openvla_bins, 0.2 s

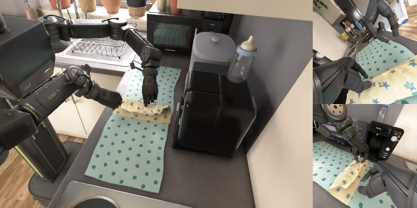R -164 -8 747, 4 36 93, 98 16 -11, 6, tips 12 26 105, 13 52 105, 6 36 62, -8 34 55, -18 33 50. L -44 -3 794, -5 81 58, -1 -58 81, 2, tips 13 -29 104, 13 -50 105, 5 -37 62, -8 -34 56, -18 -33 50. Camera 615, 3 -72 -69

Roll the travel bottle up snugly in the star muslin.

128 128 128 128 128 128 17 128 128 128 128 128 128 128 128 128 128 128 128 128 128 128 127 131 125 128 128 128 14 128 128 128 128 128 128 128 128 128 128 128 128 128 128 128
